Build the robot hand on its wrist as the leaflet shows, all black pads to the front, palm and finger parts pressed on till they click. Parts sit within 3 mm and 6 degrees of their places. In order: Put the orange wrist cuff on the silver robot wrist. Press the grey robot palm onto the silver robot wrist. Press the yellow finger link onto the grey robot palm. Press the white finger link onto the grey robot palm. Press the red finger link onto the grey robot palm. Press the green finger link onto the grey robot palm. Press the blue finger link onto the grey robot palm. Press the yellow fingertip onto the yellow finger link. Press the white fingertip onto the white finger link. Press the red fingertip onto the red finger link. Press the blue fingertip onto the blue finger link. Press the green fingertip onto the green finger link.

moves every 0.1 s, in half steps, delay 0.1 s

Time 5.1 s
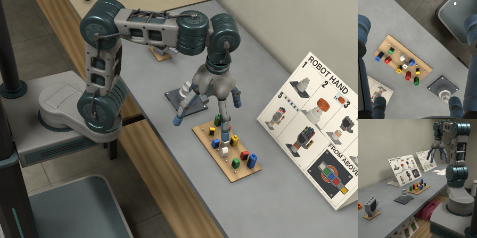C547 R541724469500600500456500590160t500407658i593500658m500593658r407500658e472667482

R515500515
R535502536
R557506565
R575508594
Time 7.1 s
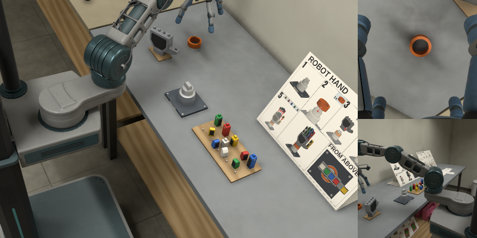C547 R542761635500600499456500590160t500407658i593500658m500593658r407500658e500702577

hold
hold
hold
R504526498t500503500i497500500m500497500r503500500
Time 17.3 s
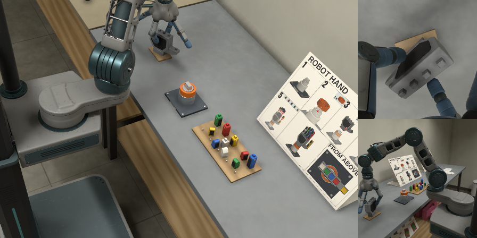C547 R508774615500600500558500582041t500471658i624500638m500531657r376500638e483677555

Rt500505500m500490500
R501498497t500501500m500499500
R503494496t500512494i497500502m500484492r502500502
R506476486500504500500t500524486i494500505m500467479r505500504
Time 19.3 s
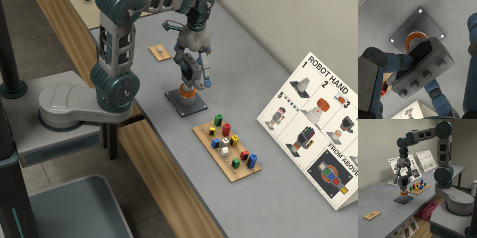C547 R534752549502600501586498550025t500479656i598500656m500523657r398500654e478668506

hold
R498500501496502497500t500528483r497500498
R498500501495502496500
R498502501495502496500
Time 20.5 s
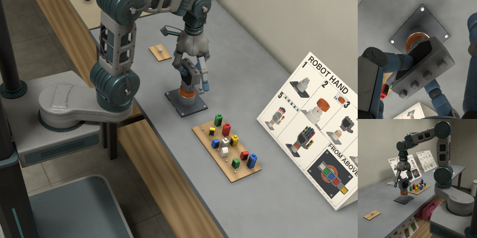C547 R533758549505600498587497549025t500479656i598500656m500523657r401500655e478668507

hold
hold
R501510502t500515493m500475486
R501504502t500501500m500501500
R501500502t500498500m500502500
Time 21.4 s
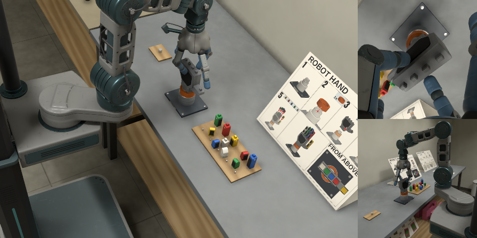C547 R535751548505600498587497549041t500470657i604500653m500530657r396500653e477668506

R562454417504488503500t500498501i514500490r484500489
R580486396506474506500i513500490r487500490
R586514393506462508500i510500492
R587534395507456510500r495500495
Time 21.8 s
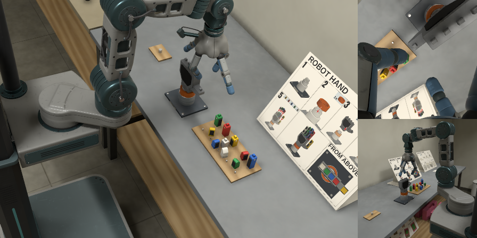C547 R548746532501600502579498561046t500467658i619500642m500532657r380500642e481668502

R585544396507454510500i503500497
R580556400506454511500
R572568409506458511500i501500499r499500499
R557578429503474505500
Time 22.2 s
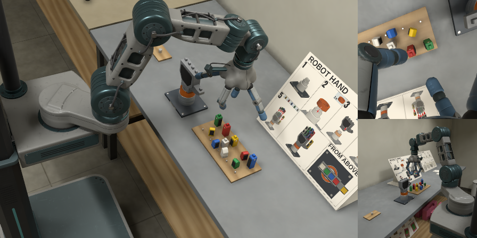C547 R565756510491599506555500584046t500468658i623500639m500533657r377500638e499673496

R542582448
R523574472499500498500
R510560490
R504534500
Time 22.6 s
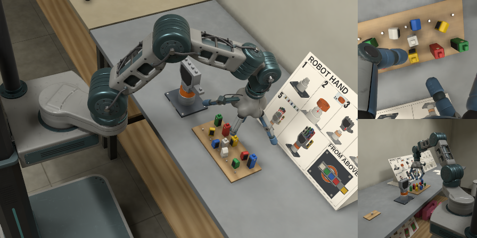C547 R573772501488599506548500588046t500468658i624500638m500533657r376500638e513682491

hold
hold
hold
hold
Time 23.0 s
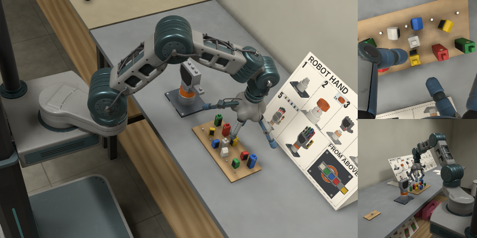C547 R573775501489599506548500588046t500468658i624500638m500533657r376500638e514683491

R500516500500502500500t500505500m500495500
R499534498500504500500
R499546498500504500500t500504500
R499546498t500504499i499500501m500495499r501500501
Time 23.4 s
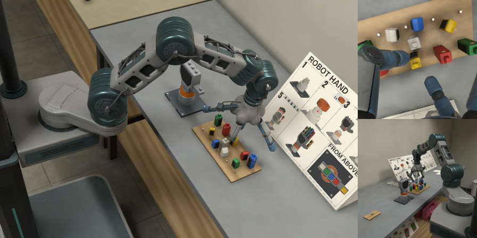C547 R573779501489599506550500587038t500472658i624500638m500529657r376500638e515684491

R500538500t500509496i495500505m500487495r503500503
R502528499t500499500i500500499m500500501r499500500
R502514499t500497501m500503501r499500499
R500506500
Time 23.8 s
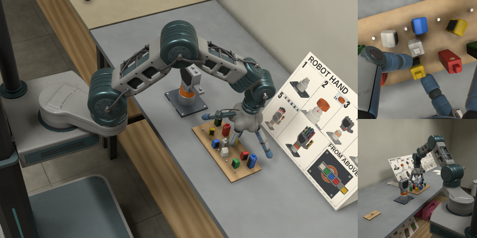C547 R573787500489599506550500587031t500474657i623500639m500524657r376500638e518687491

Ri501500499m500503501
hold
hold
Rt500511500m500489500
R500502500m500488500
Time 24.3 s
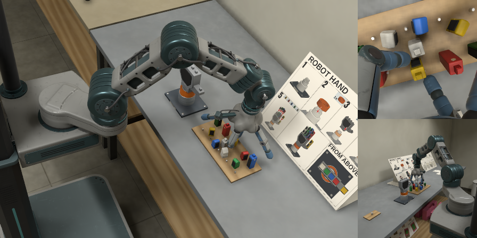C547 R573787500489599506550500586034t500474657i624500638m500527658r376500638e518687491

Rt500511500m500488500
R500500500t500507496i498500502m500488494r502500502
R498500501t500518488i495500504m500471480r504500504
Rt500526481i493500506m500460468r507500506
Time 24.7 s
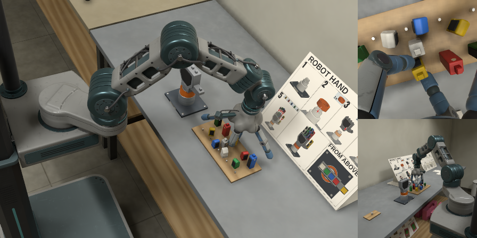C547 R573787500489599506550500586017t500482657i622500640m500518658r377500639e518687491

Rt500526482i493500506m500460468r507500505
Ri493500505m500460467r507500505
Ri493500505m500459466r507500505
Rt500524486i508500493r490500491
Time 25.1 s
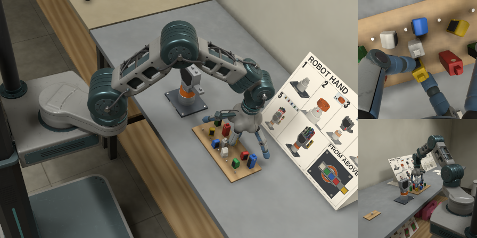C547 R573787500489599506550500586015t500483655i613500647m500518657r386500646e518686491

Ri511500491
Ri511500491
Ri506500494m500460467
hold
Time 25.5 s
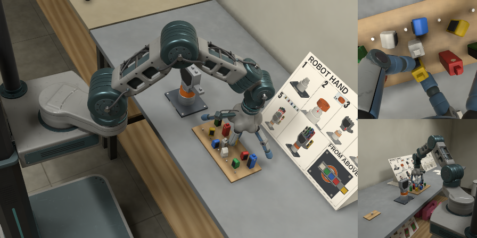C547 R573787500489599506550500586015t500483656i625500638m500517657r377500638e518686491

Rt500525485i502500497
hold
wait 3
R499470503e487492493
R499438507
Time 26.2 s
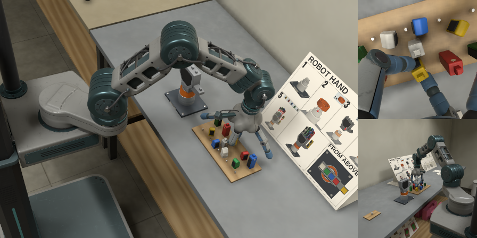C547 R573787500489599506550500586015t500483656i627500635m500517657r377500638e518686491

R491408516
R479394529500502500500
R459396547500508500500
R440408566502518499500
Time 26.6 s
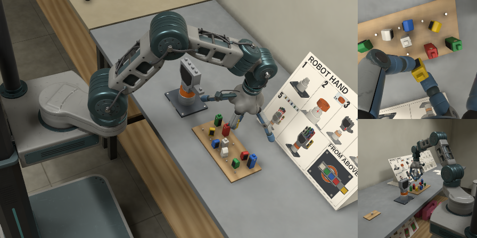C547 R569764506491599506553500585015t500483656i627500635m500517657r377500638e507678492

R423432585503526501500
R411456593503532501500
R415472587504532500500
R424480575504528500500
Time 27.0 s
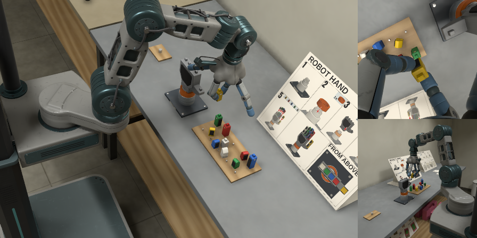C547 R554754522493599509567498574015t500483656i627500635m500517657r377500638e494671496

R444498557503518501500
R464512542501508502500
R483512523
R494506506501502502500
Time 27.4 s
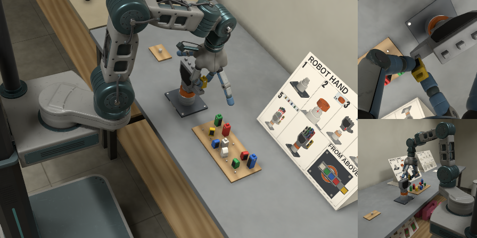C547 R543754533495599511575497566015t500483656i627500635m500517656r377500638e484668499

hold
R500500500501500502500
hold
hold
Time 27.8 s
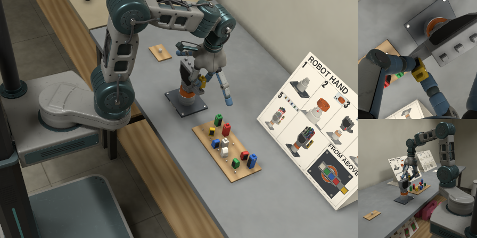C547 R543754533494599511576497565015t500483656i627500635m500517656r377500638e484668499

R498506501500492500500
R498510501500484500500
R498512501500488500500
R500512500
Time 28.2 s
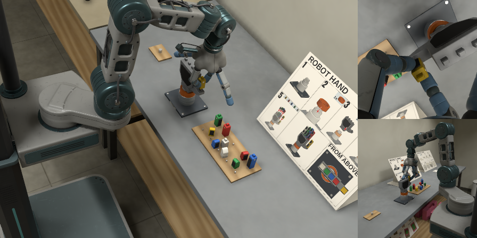C547 R543756533493599511571497570015t500483656i627500635m500517656r377500638e485668499

R500514500501500502500
R501518502
R503518501499500503500
R501516502
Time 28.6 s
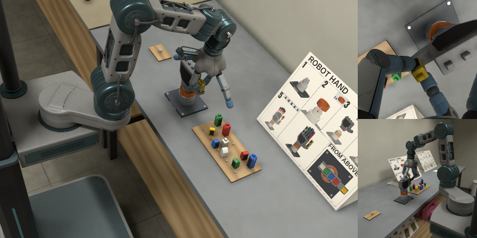C547 R543759533492599511571498571015t500483656i627500635m500517656r377500638e486669500

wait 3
R499510503t500513493m500478486r499500499
R499506503t500501500m500501500r499500500
R499504503t500498500m500502500r499500500
R499502503t500496500m500503500r501500500
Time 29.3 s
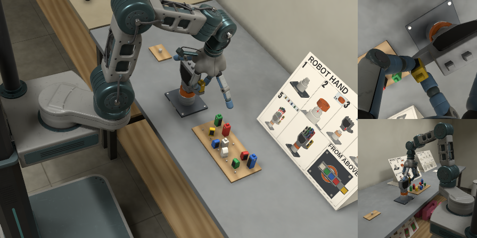C547 R543759533492599511571498571017t500482656i627500635m500518656r376500637e487669500

R499500503r499500499
R500492500r499500499
R504468495500502500500m500502500r501500500
R510446488500510500500t500498501i499500501m500503501r501500501
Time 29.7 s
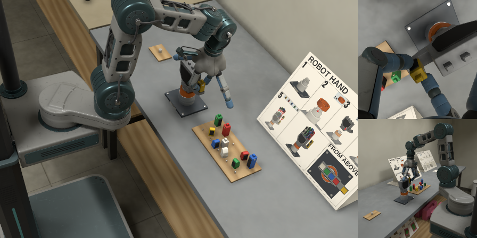C547 R543758534491599511571498571023t500478656i627500635m500521656r375500637e487669500

R521456471499534498500i498500502m500503501
R529482453496558497500t500498501m500503501
R532508446495572498500t500498501i498500502e500502487
R533522448495574498500
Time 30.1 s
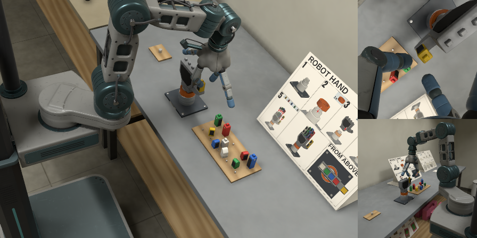C547 R547751528495599511585498553028t500477657i626500637m500523657r376500638e484668498

R532534449495574498500
R531540447494574501500
R530544450494572501500
R531544452494572501500
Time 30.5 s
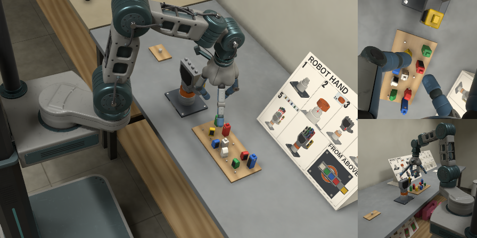C547 R554757517500600508600499500030t500475657i624500638m500524657r376500638e487669497

R529544453494572501500
R529542453494574501500
R529542453494574501500
R529542457495570503500
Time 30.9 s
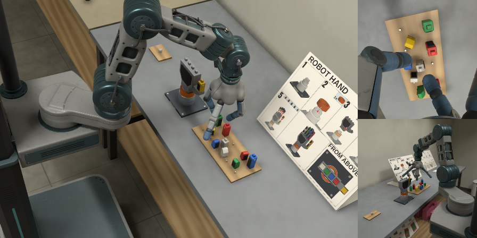C547 R560766506502600504586500449030t500475657i624500638m500524657r376500638e494671498

R522542465497560504500
R517538473498546501500
R509522486498526501500
hold
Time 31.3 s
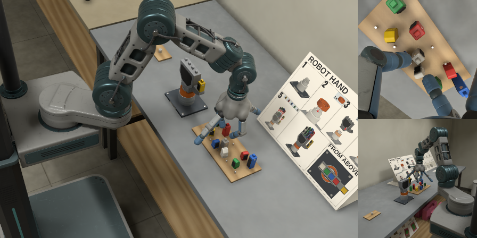C547 R565775499500600501555501417030t500475657i624500638m500524657r376500638e502674498

hold
hold
R499518498
R497534499499498498500
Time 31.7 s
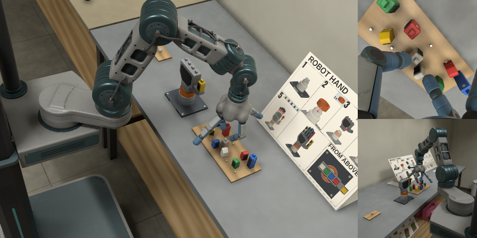C547 R566776498500600500552500415030t500475657i624500638m500524657r376500638e504675498

R498542501
R497540504
R498536501
R499526498
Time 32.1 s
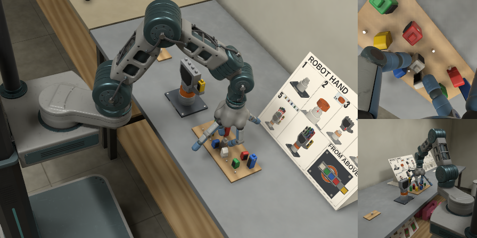C547 R565785498500600500553500415030t500475657i624500638m500524657r376500638e508677498

R499514498
R500504500
hold
hold
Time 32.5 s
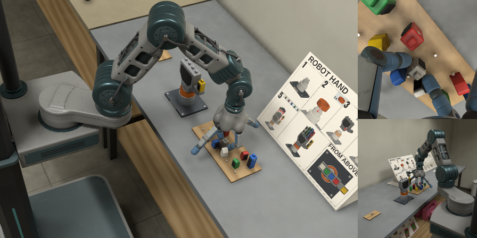C547 R565788498500600500553500415030t500475657i624500638m500524657r376500638e509677498

R500502500t500511500m500489500
Rt500507497i499500501m500489496r502500502
Rt500504500i499500500m500497500r500500501
R500498500t500502499m500498499
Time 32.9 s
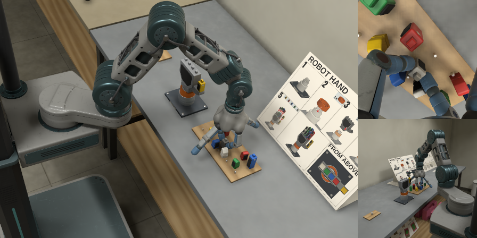C547 R565788498501600500553500415016t500482656i624500638m500517656r377500639e509677498

Rt500514493i497500503m500481490r503500503
R501494502t500525485i496500504m500465476r505500505
R499472503t500528481i493500505m500459467r507500506
R497446504500498500500i493500505r507500506
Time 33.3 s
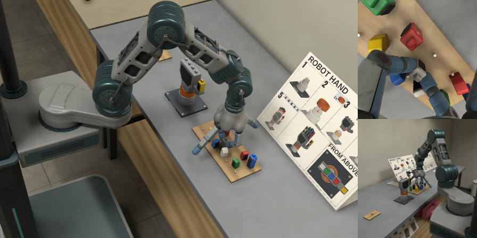C547 R565787498500600500553500415012t500485655i621500641m500516656r380500642e508677498

R495420507500488500500i493500505r507500506
R492408511500474500500t500526483i493500505m500459467r507500505e454478495
R492412515500452500500i493500505
R491424516498432501500i493500505r504500502
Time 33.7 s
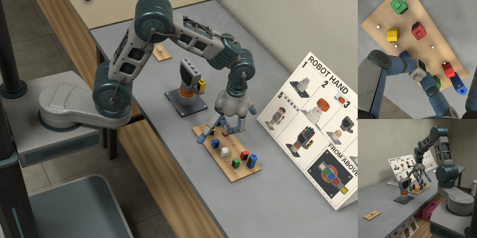C547 R564770500501600500564499423012t500485655i612500647m500516656r388500648e500673498

R491430521498424501500i493500504r505500503
R487432527499422503500i493500504r506500504
R483434532501422502500i492500504r507500504
R479440536500424500500
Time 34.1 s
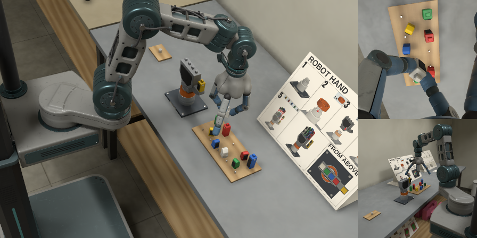C547 R561753506501600500597499475012t500485655i602500653m500516656r395500653e491670498

R473448544500424500500i495500503r502500501
R471456552500424500500m500459466r503500501
R468464555500424500500
R466472559500424500500
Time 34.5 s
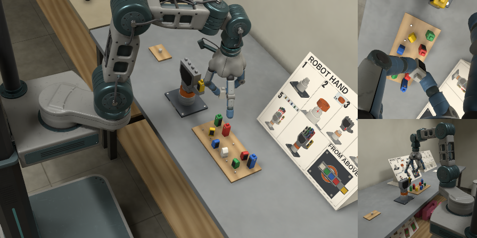C547 R556744515502600501597498524012t500485655i598500656m500516656r399500654e486669498

R461482559500422500500r503500501
R461490559500422500500
R460496560500424500500
R458498561501424502500
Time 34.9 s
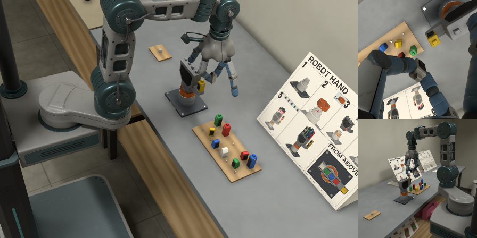C547 R547741529502600501564498577012t500485655i598500656m500516656r403500655e479668499

R459498563501424502500
R459500563501424502500
R460500565500424500500
R464500565502424499500e506502506
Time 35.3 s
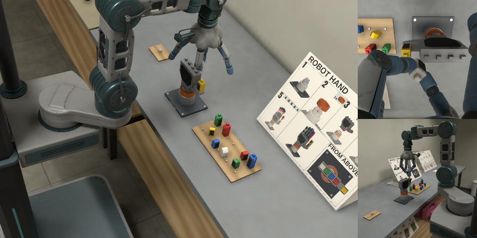C547 R538741542501600502512498599012t500485655i598500656m500516656r403500656e478668501

R466504564503424501500
R466508559501426502500
R470512555501438502500
R478516544503454501500
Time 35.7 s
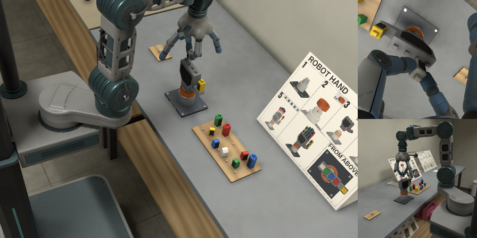C547 R530742555499600502461497592012t500485655i598500656m500516656r403500656e480668504

R489512522502474499500
hold
R500500500500500500500
hold
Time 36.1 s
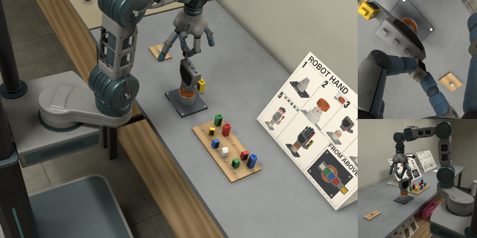C547 R529744558499600503450497587012t500485655i598500656m500516656r403500656e480668505

hold
R499504498
R501508497t500525484m500459465
R501510497
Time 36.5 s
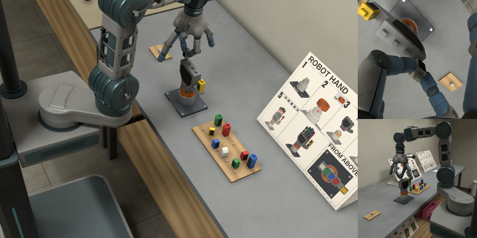C547 R529745557499600503451497587012t500485655i598500656m500516656r403500656e480668505

R502510499
R503514501498500501500
R503516501495500503500
R500518500
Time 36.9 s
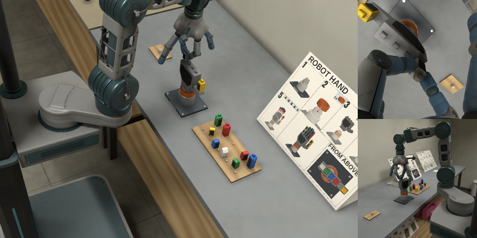C547 R529747557497600501451498587012t500485655i598500656m500516656r403500656e481668506

R499516498
R499514498
hold
hold
R499508498t500513493m500477486
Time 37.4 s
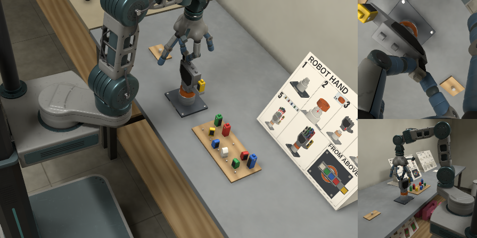C547 R529748557498600501451498587012t500485655i598500656m500515655r403500656e481668507

R500504500t500501500m500501500
R500502500t500498500m500502500
R500494500t500496500m500504500
R500468500t500496500
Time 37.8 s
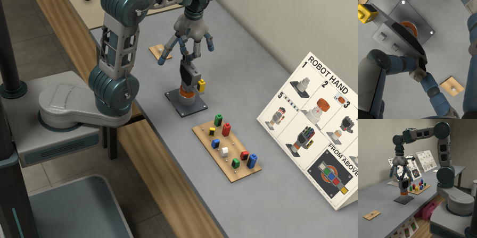C547 R529748557497600501451498587017t500483656i598500656m500518656r403500656e481668507

R504440495500504500500i502500499r498500499
R521434471500522500500t500497501i511500494m500503501r489500494
R540446444500542500500t500497501i515500491m500503501r482500490
R557474424500558500500t500497501i516500490m500504501r484500490
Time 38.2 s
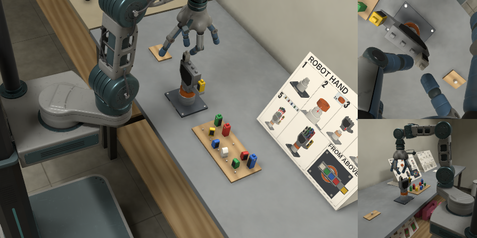C547 R532737554498600501460498592024t500479656i603500653m500521656r397500653e480668505

R564500416499568498500t500497501i514500490m500503501r487500491
R567516418497574499500i512500491r490500492
R568522423497574499500i508500493r492500494
R566528424499574498500
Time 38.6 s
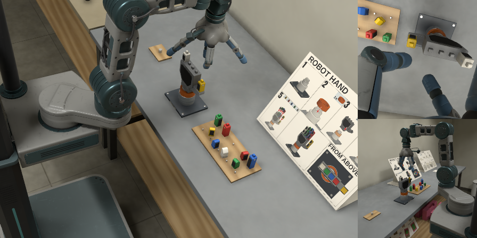C547 R546737537498600501510499600030t500475657i620500642m500524657r380500642e483668502

R565532422499574498500i503500498r497500498
R562538426499572498500
R561548431497572499500
R552564440497572499500
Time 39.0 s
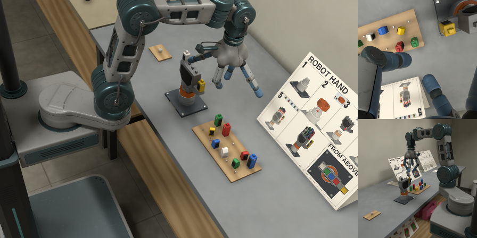C547 R559744521499600501559499581030t500475657i624500639m500524657r376500638e490670501

R540580451496568497500
R523592474498544496500
R508594494499518498500
R500580500
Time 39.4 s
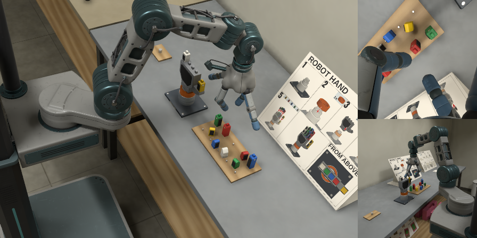C547 R567761513500600500586500551030t500475657i624500638m500524657r376500638e499673500

R499562498
R499534498
hold
hold
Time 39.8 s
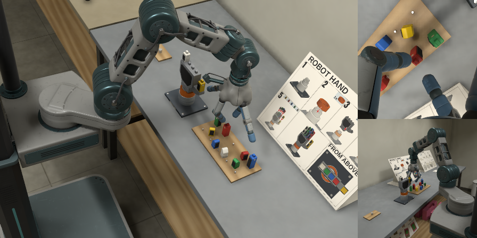C547 R567772512500600500586500550030t500475657i624500638m500524657r376500638e503675501

hold
hold
R501518497500502500500e507506492
R501536497
R501546497
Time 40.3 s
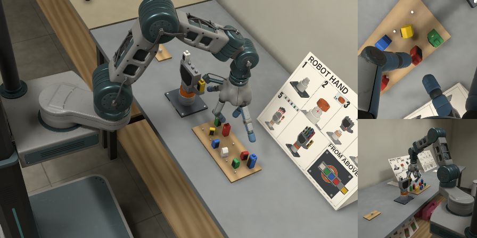C547 R567773512500600500587500550030t500475657i624500638m500524657r376500638e504675500

R499544503
R498538501
R499528498
hold
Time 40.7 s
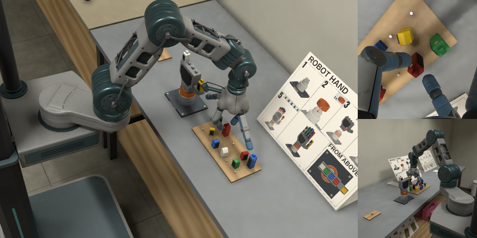C547 R567783512500600500587500550030t500475657i624500638m500524657r376500638e508678501

R500504500
hold
hold
hold
R499502498t500511500m500489500
